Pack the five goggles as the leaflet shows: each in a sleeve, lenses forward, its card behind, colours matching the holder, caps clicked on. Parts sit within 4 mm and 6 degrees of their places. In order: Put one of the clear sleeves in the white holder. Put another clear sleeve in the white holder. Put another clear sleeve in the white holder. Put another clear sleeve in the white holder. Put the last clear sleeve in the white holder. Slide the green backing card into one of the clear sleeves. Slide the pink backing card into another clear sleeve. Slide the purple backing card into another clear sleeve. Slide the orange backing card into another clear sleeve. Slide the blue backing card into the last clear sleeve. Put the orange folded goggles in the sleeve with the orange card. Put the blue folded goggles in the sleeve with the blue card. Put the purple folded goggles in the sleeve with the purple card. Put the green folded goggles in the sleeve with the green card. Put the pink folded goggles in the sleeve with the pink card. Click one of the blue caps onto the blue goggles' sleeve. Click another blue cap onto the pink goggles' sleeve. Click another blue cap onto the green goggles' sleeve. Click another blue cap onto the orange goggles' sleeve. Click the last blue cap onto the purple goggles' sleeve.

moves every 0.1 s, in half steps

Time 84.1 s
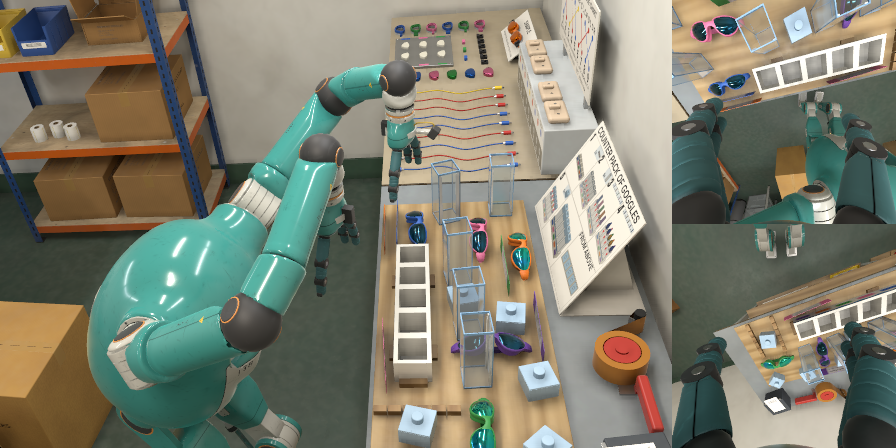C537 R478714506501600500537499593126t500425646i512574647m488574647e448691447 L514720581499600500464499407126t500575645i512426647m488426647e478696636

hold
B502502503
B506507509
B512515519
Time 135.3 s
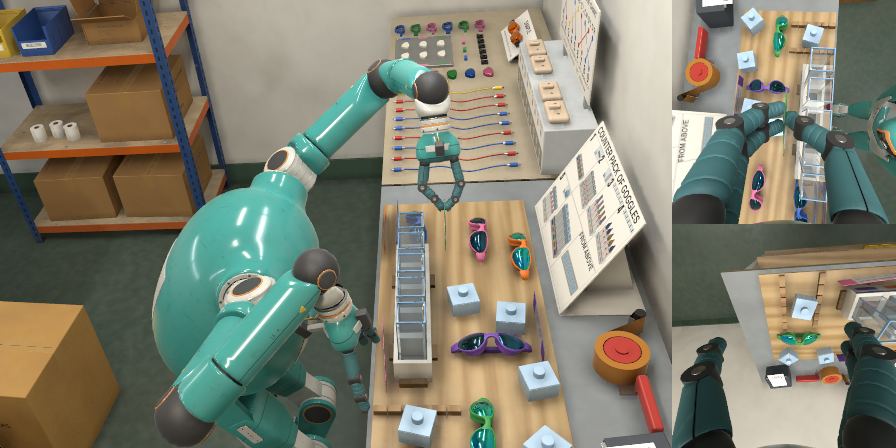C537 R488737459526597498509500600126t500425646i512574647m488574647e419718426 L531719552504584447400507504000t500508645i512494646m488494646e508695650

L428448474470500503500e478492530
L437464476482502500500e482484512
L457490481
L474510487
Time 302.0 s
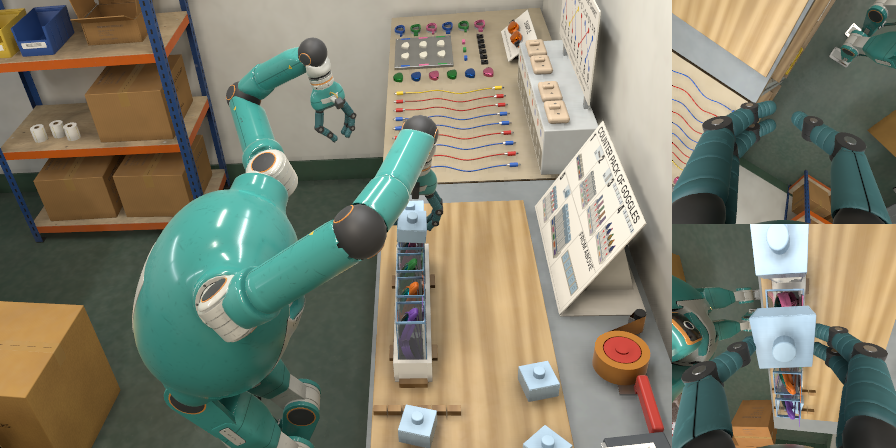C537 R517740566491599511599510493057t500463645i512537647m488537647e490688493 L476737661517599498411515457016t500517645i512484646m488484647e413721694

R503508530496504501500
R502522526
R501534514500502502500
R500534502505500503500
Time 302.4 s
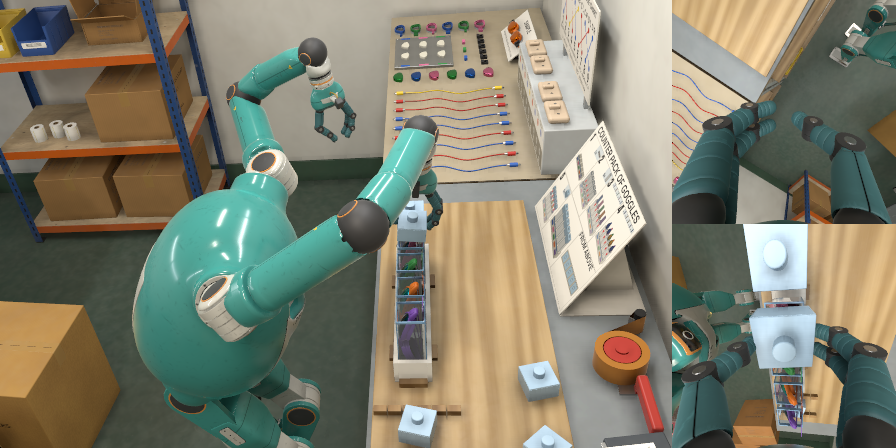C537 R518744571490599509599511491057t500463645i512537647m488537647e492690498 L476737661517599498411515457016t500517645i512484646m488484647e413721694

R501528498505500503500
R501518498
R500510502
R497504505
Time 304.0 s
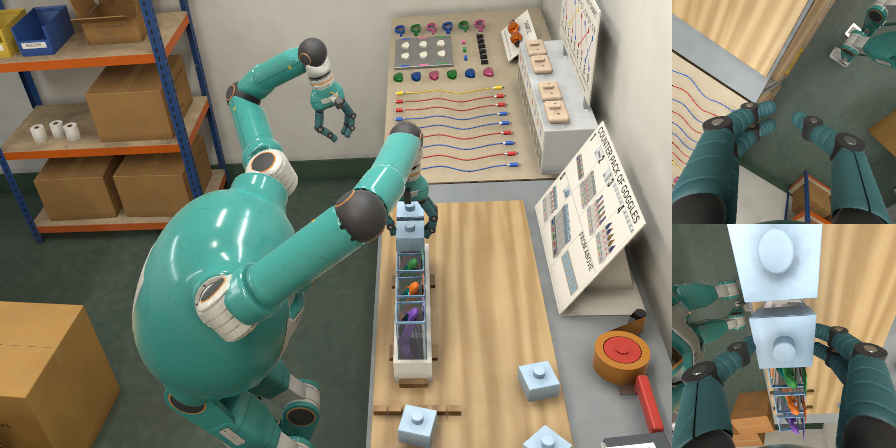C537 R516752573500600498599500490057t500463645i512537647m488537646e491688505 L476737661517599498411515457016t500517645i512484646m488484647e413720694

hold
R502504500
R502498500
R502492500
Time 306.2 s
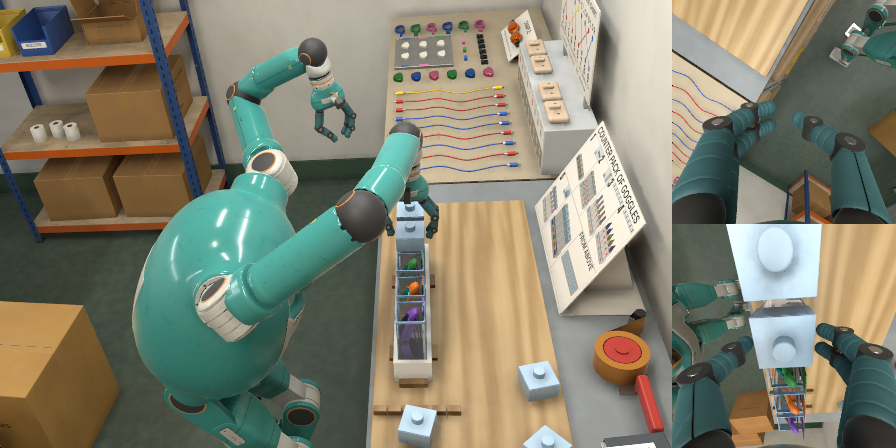C537 R516752573501600497599499490073t500455645i512545647m488545647e491688505 L476737661517599498411515457016t500517645i512484646m488484647e413721694

hold
hold
hold
hold
R502488500
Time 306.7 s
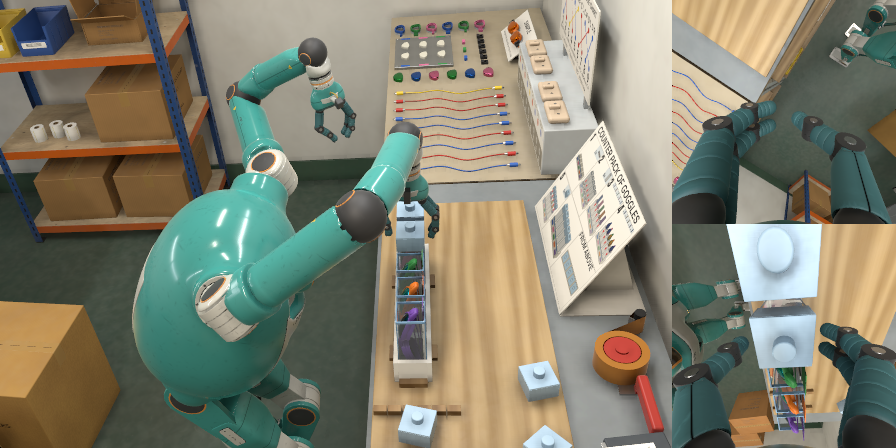C537 R516751573501600497599499490079t500451645i512547647m488547647e491688505 L476737661517599498411515457016t500517645i512484646m488484647e413721694

R501466498
R514452482t500499500i500502500m500501500e486480491
R536454453500498500500
R556472425500496500500t500498500i500503500m500503500
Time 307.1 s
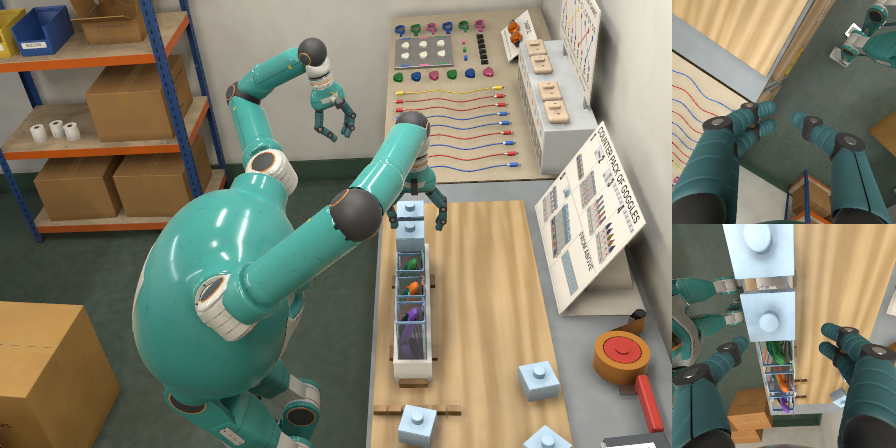C537 R522742566501600498600499491081t500451645i512549647m488548647e489686502 L476737661517598498411515457016t500517645i512484646m488484647e413721694

R571500407500494500500t500498500i500502500
R575520400500490500500
R577530400500490500500e511530440
R574536403500490500500e510532446
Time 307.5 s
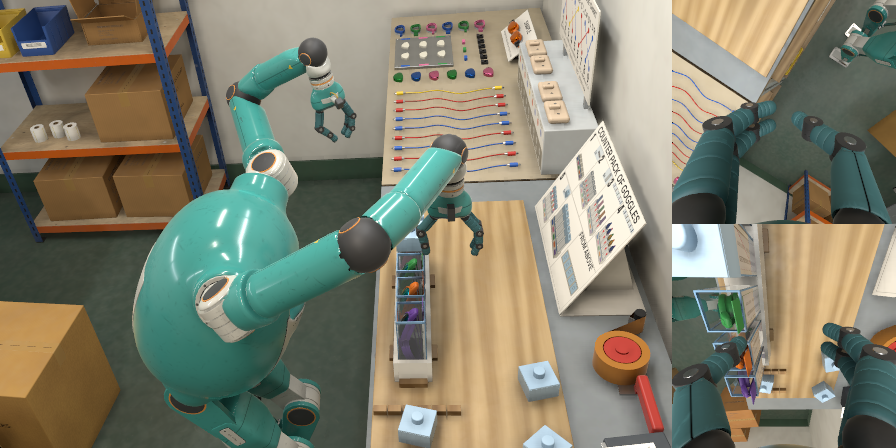C537 R538747544501600498600499498084t500449645i512550647m488550647e492691488 L477737661517599498411515457016t500517645i512484646m488484647e413721694

R574540403500490500500e511536452
R574542403502490500500e510538456
R574544403502490500500e510538465
R574544405500488500500
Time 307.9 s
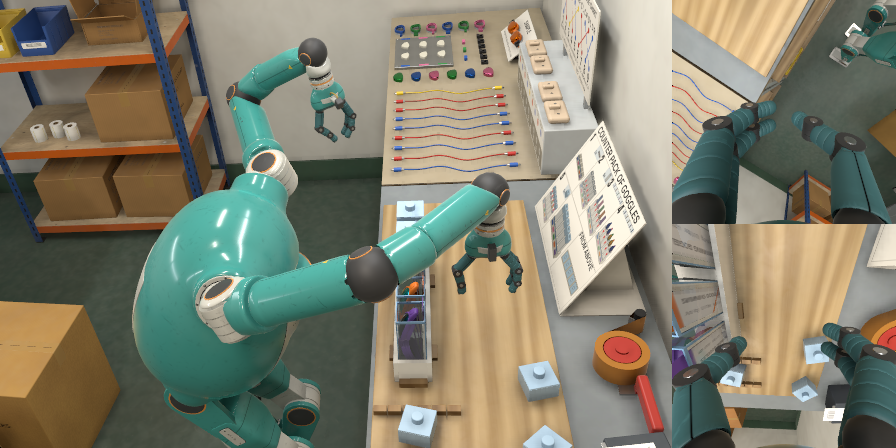C537 R553756523500600499600500505084t500449645i512550647m488550647e494700479 L477737661517599498411515457016t500517645i512484646m488484647e413721694

R573544407500488500500
R571552407500490500500
R568556412502492500500
R558558425502492500500
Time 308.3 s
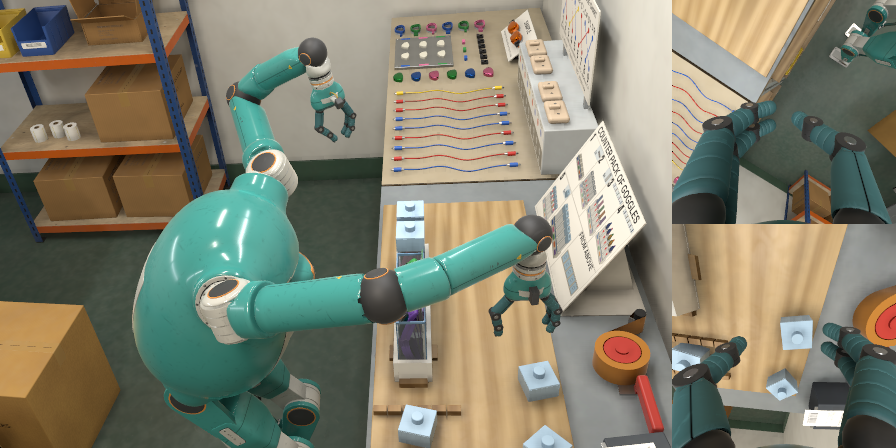C537 R568767503499600500599501513084t500449645i512550647m488550647e498711477 L477737661517598498411515457016t500517645i512484646m488484647e413721694

R544558444500494498500
R529552465
R516544482500498498500
R508530492e502512501
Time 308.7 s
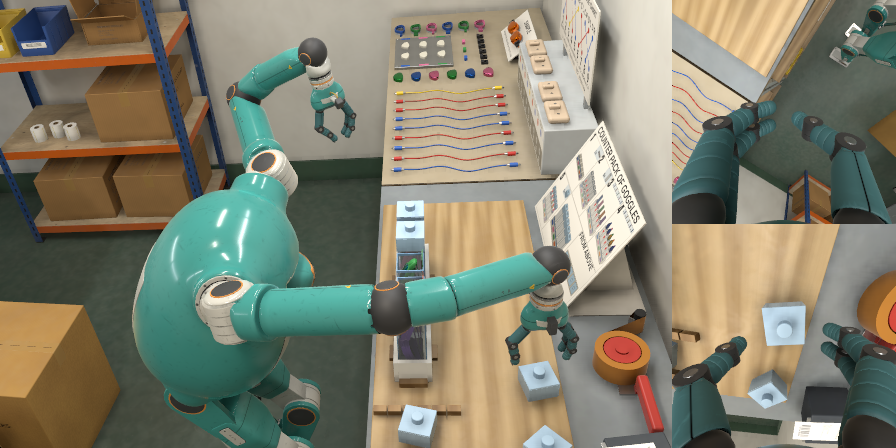C537 R574778496500600500599500515084t500449645i512550647m488550647e501719478 L476737661517599498411515457016t500517645i512484646m488484647e413721694

R503514497e500500502
hold
hold
hold
hold
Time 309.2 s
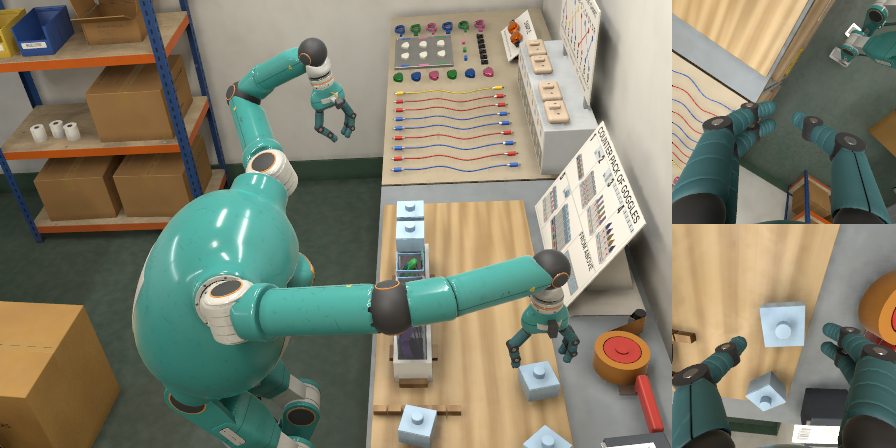C537 R574779496500600500599500515084t500449645i512550647m488550647e501720478 L476737661517599498411515457016t500517645i512484646m488484647e413721694

R498528499
R497554497
R497558497
R500544498t500505500i500496500m500496500
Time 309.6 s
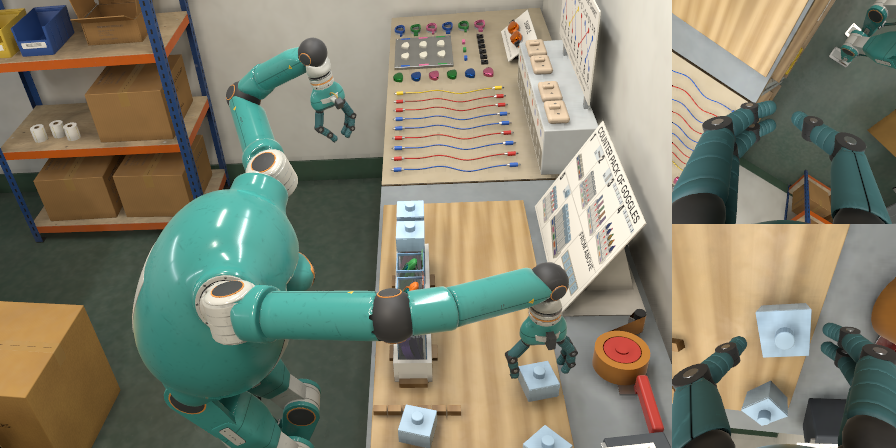C537 R573788495500600500599500515084t500449645i512550647m488550647e502724476 L477737661517599498411515457016t500517645i512484646m488484647e413721694

R500528500t500513500i500489500m500488500
R500518502i500489500m500488500
R500508502i500488500m500488500
R498498500i500495500m500495500
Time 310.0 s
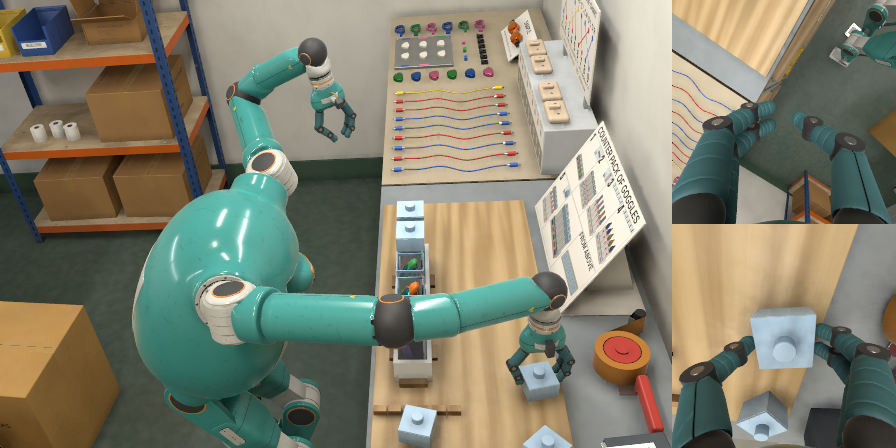C537 R574792495500600500599500515062t500461645i512539647m488539647e502726476 L476737661517599498411515457016t500517645i512484646m488484647e413721694

R496474501t500499500i500500499m500499500
R493446506t500513498i500492499m500492499
R476418522500502502500t500526494i500483497m500482497e486446495
R455402537503504503500t500534490i500475495m500475494e480432486
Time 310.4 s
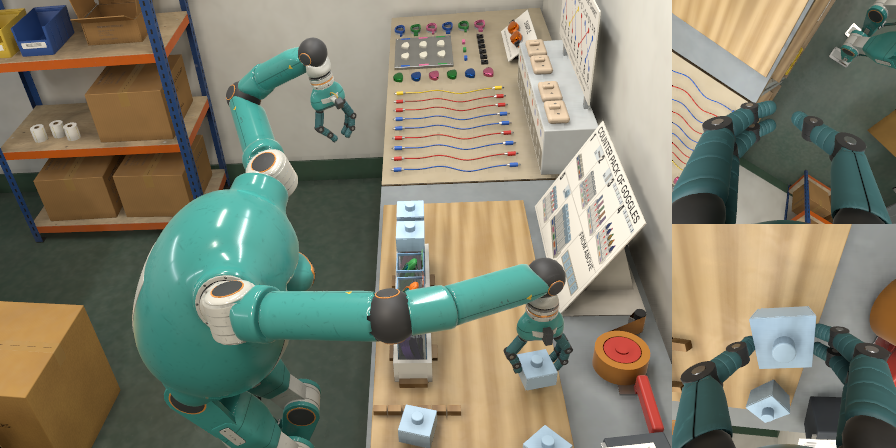C537 R571782497500600500599500515058t500463645i512538646m488538647e500719475 L477737661517599498411515457016t500517645i512484646m488484647e413721694

R443396548503508503500t500532490i500475494m500474494e473432480
R435402554503510505500t500533489i500472493m500472493e474442486
R430404560505510505500e473440490
R426408562506512507500e472442496
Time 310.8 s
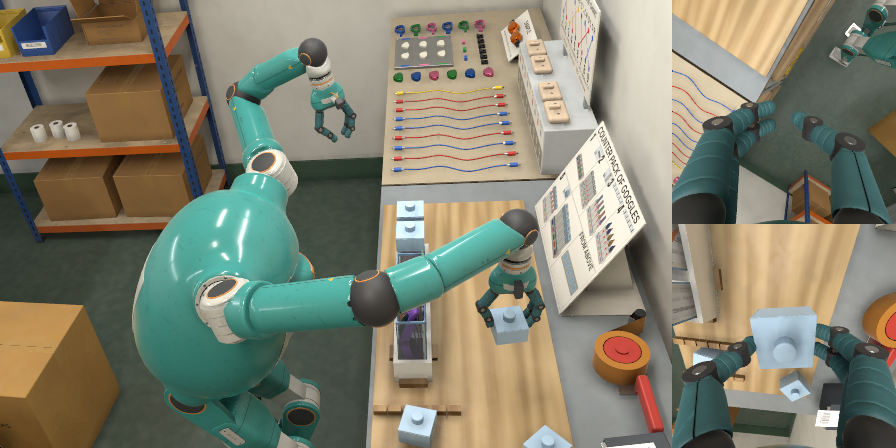C537 R558760509498600503600502508057t500464645i512538646m488538647e494705471 L477737661517599498411515457016t500517645i512484646m488484647e413721694

R423412567506512507500
R418420571504510507500
R414434573504510507500
R412442578505510505500
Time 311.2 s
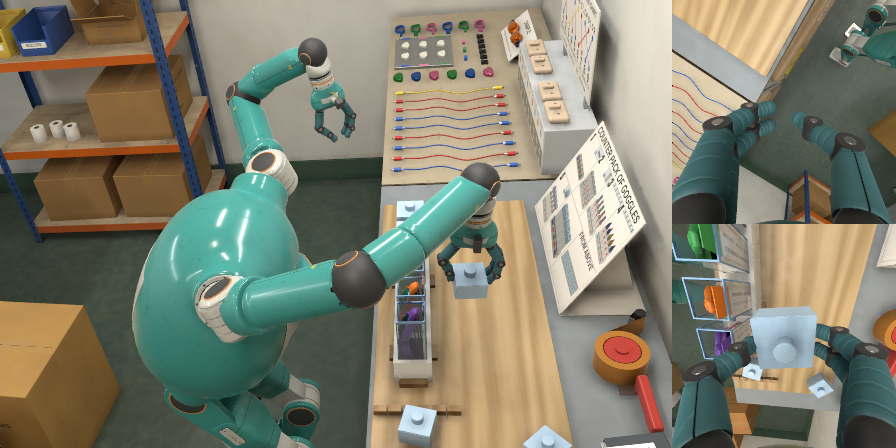C537 R540743525494600507600506500057t500464645i512538646m488538647e489695472 L477737661517599498411515457016t500517645i512484646m488484647e413720694

R410458579503510505500e478460513
R409470577503510505500e481464517
R421490568503508505500e487474515
R437506554
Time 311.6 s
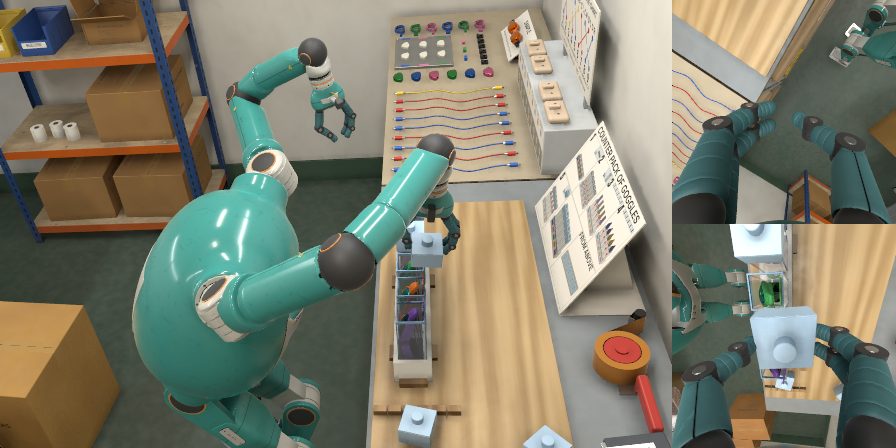C537 R521736541492599510599509493057t500464645i512538646m488538647e485687475 L476737661517599498411515457016t500517645i512484646m488484647e413721694

R461518534
R482524519
R494518508
hold
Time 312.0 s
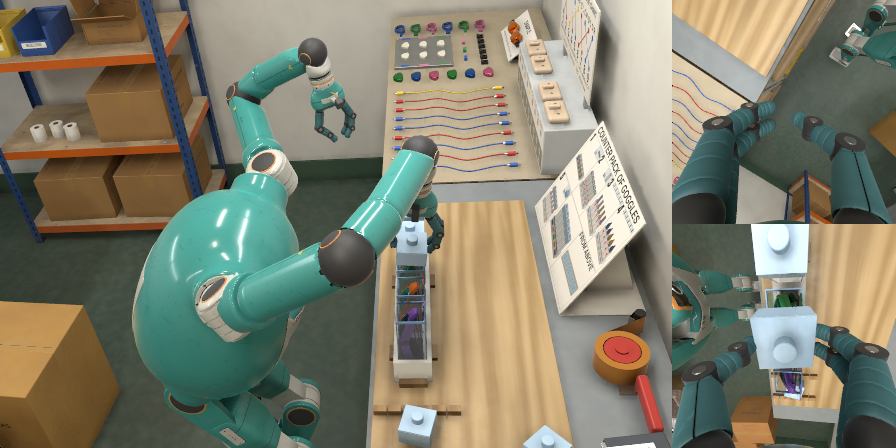C537 R515740547491599510599510493057t500464645i512538646m488538647e485687476 L477737661517599498411515457016t500517645i512484646m488484647e413721694

hold
hold
hold
R502502518498500500500
R502508534494500501500
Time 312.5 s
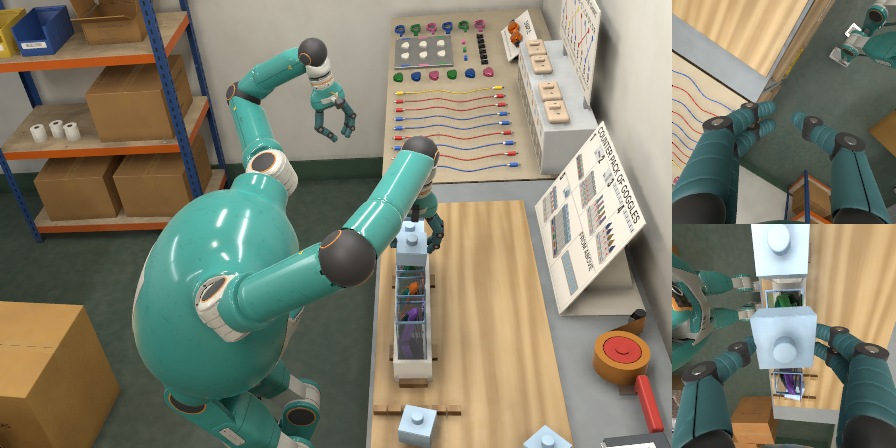C537 R515740548491599510599510493057t500464645i512538646m488538647e486687477 L476737661517599498411515457016t500517645i512484646m488484647e413721694

R501522531
R501534514500500502500
R502534500505500503500
R503528497505500503500
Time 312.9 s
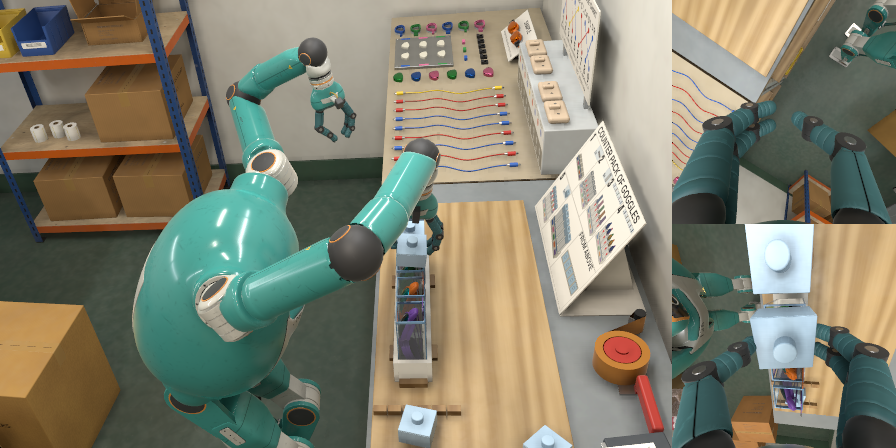C537 R516746552489599510599512493057t500464645i512538646m488538647e489690480 L476737661517599498411515457016t500517645i512484646m488484647e413721694

R500518498
R499510502
R497504505
R494502508
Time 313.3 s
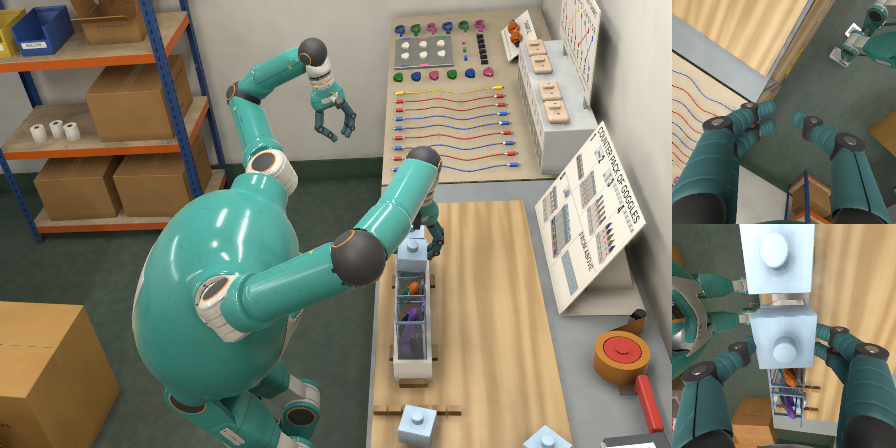C537 R516749552488599510599512493057t500464645i512538646m488538647e489691480 L476737661517599498411515457016t500517645i512484646m488484647e413721694

R494500508497500497500
R494500508494500493500e493484514
R493504506489500490500e492480520
R495506505485500489500e494480526
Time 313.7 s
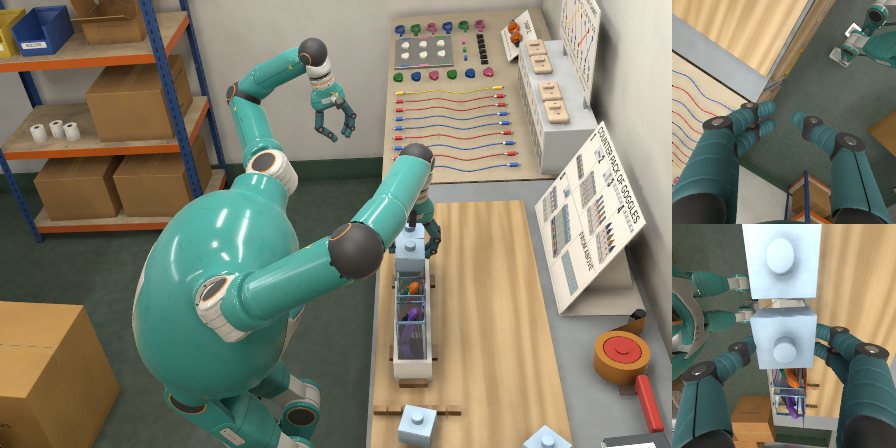C537 R514749554493600506599508493057t500464645i512538646m488538647e488688482 L476737661517599498411515457016t500517645i512484646m488484647e413721694

R497506505485502489500
R497508505489502490500
R498510500494500493500
R501510498
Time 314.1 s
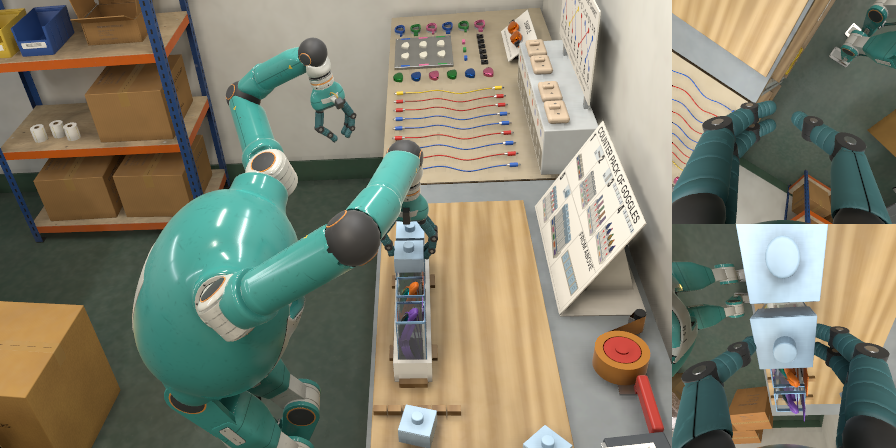C537 R514751554500600498600500492057t500464645i512538646m488538647e488686486 L476737661517599498411515457016t500517645i512484646m488484647e413720694

R503512497
R502512500
R500510500
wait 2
R500504498
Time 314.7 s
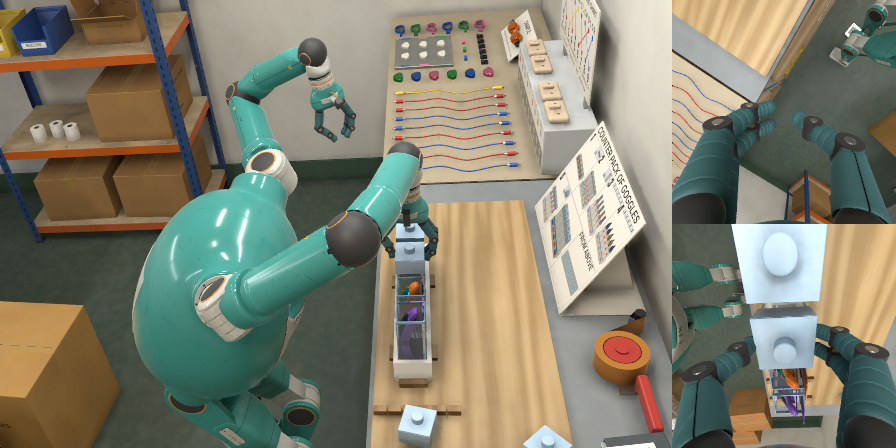C537 R514752554500600498600500492057t500464645i512538646m488538646e488686486 L476737661517599498411515457016t500517645i512484646m488484647e413720694

R500498498
R500492500
R500488500
R500488500
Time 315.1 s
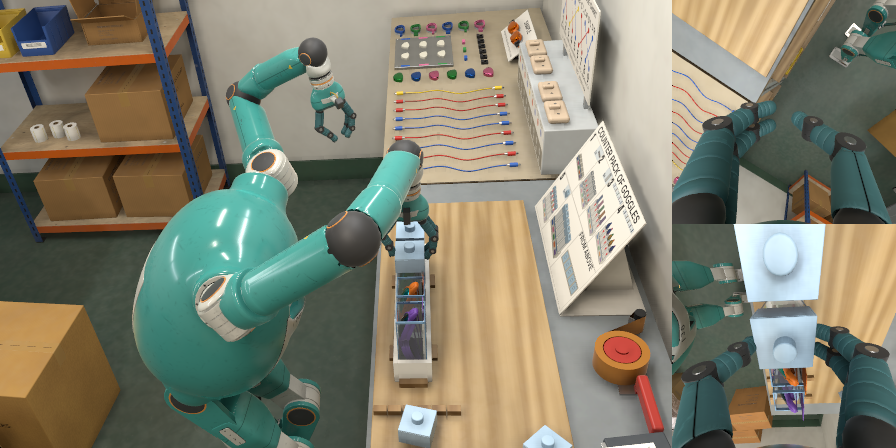C537 R514751554500600498600500492057t500464645i512538646m488538646e488686486 L477737661517599498411515457016t500517645i512484646m488484647e413720694

R500494500
hold
R500500500498500500500
hold
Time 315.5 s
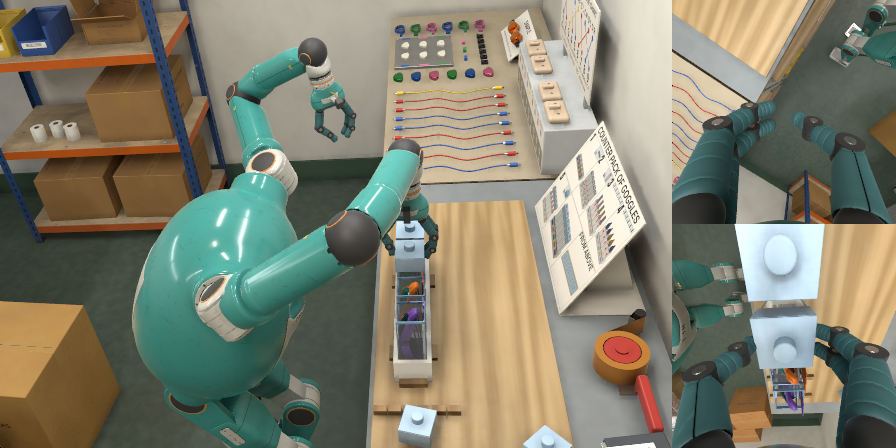C537 R514750554500600497600500492057t500464645i512538646m488538646e487686486 L477737661517599498411515457016t500517645i512484646m488484647e413720694

hold
R500504500502500500500
R500508500503500497500
R500508500
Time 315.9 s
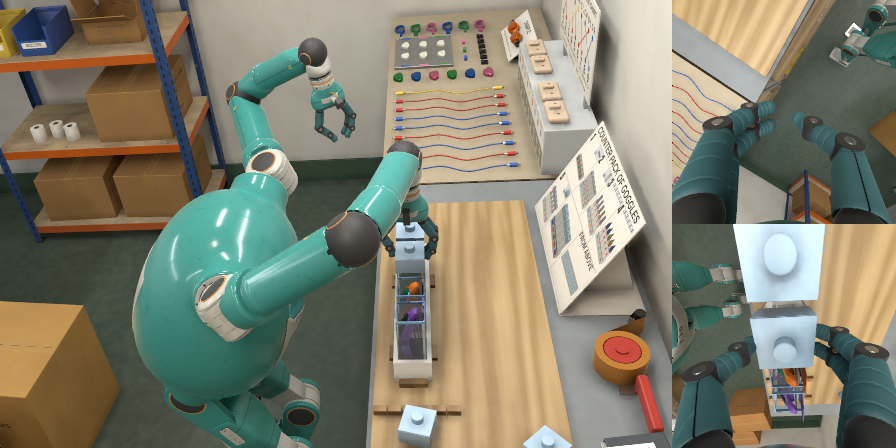C537 R514751554501600498600499492057t500464645i512538646m488538646e488686486 L477737661517599498411515457016t500517645i512484646m488484647e413720694

R500506500t500525494i500479497m500478496
R500504500t500509498i500493499m500493499
Rt500499500i500501500m500501500
Rt500498500i500502500m500502500
Rt500497500i500503500m500503500
Rt500496500i500504500m500504500
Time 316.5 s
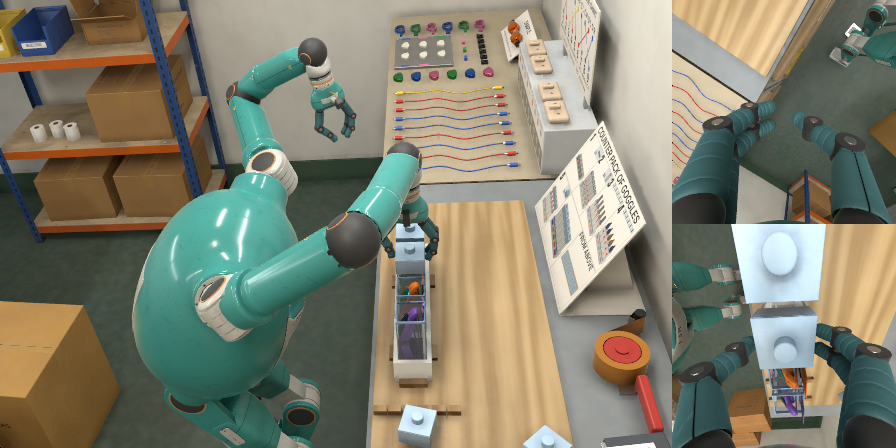C537 R514752554501600498600499492063t500461645i512541647m488540647e488686486 L476737661517599498411515457016t500517645i512484646m488484647e413720694

Rt500490500i500509500m500509500
Ri500506500m500506500
hold
hold
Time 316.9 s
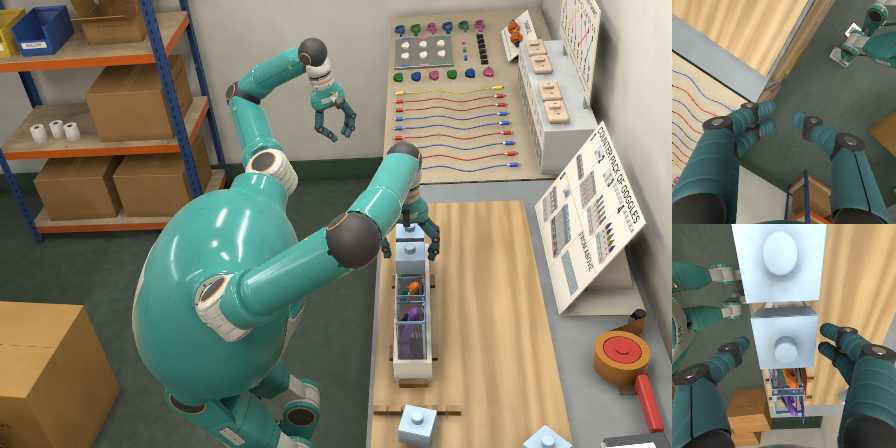C537 R514752554501600498600499492079t500451645i512547647m488547647e488686486 L476737661517599498411515457016t500517645i512484646m488484647e413720694

Rt500500501
hold
R500494500
R500474498
R504456491500502500500t500498500i500502500m500502500
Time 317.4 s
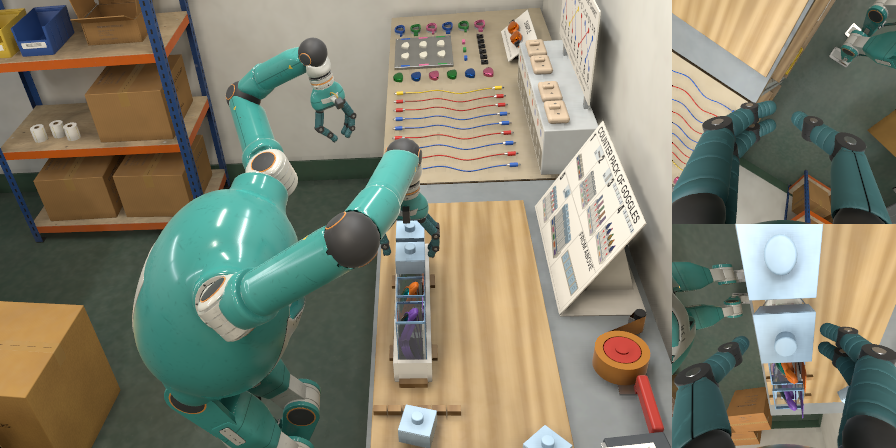C537 R514748554501600498600499492079t500452646i512547647m488547647e487686485 L477737661517599498411515457016t500517645i512484646m488484647e413720694

R522452462500510500500e480486478
R539458431500522500500t500497500i500503500m500503500e478490460
R551478410500544500500i500502500
R555500403500560498500
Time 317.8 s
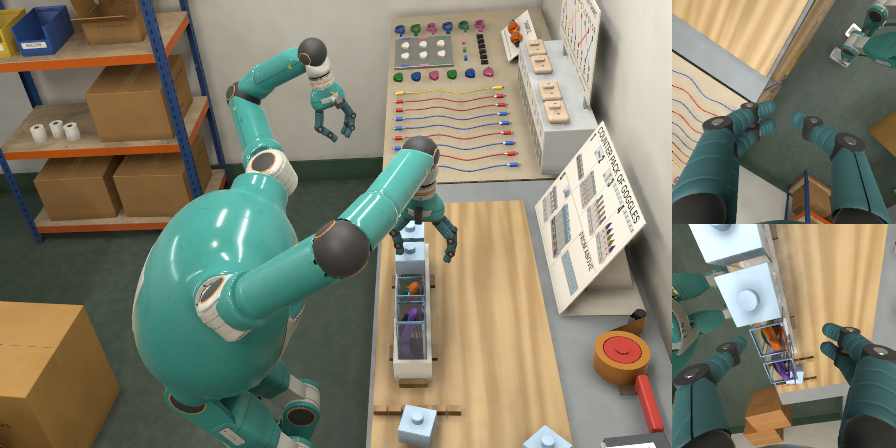C537 R523742538501600499595499468084t500449646i512550647m488550647e483684478 L476737661517598498411515457016t500517645i512484646m488484647e413721694

R556520398500570498500
R555524401500574498500e487514452
R555528403500576500500e488514460
R555530403502576500500e492516465
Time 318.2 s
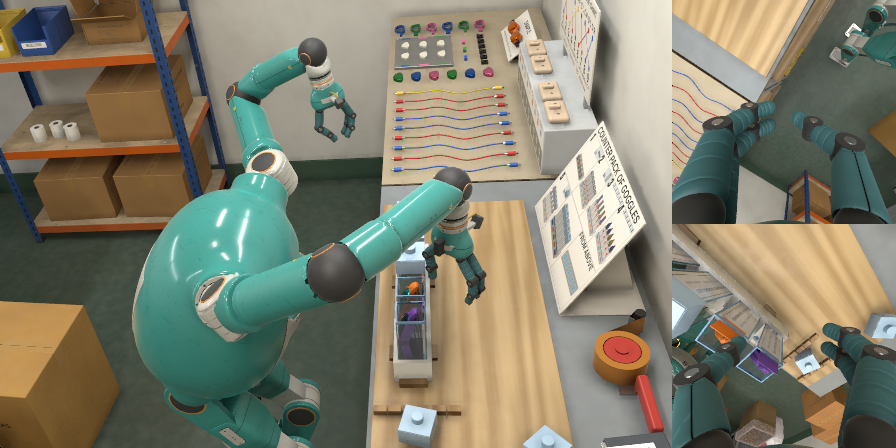C537 R535747516500600499564499423085t500449646i512550647m488550647e481687467 L476737661517598498411515457016t500517645i512484646m488484647e413721694

R555532403500576498500e495518468
R555532403500576498500e498520474
R552532406500574498500e501520479
R552534406500574500500e507524484
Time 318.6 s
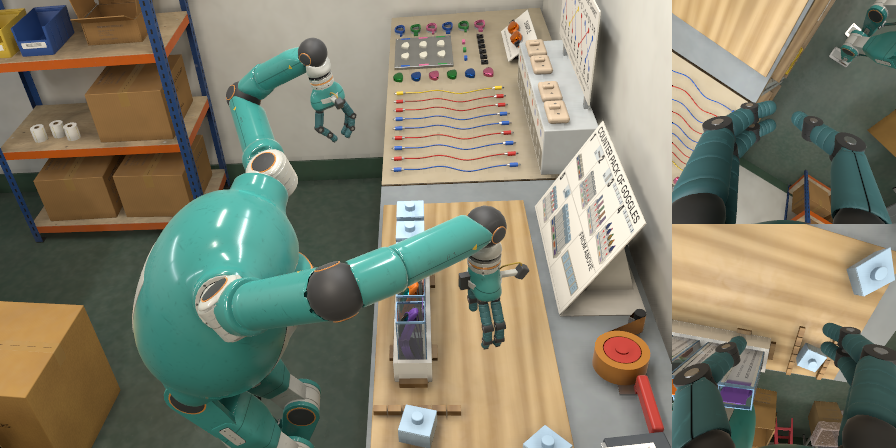C537 R546754495500600499511499401085t500448646i512550647m488550647e480692461 L476737661517599498411515457016t500517645i512484646m488484647e413721694

R556532405500574498500e512524491
R556534405500574498500e518528496
R554536405500574500500e523532503
R550538408500572500500
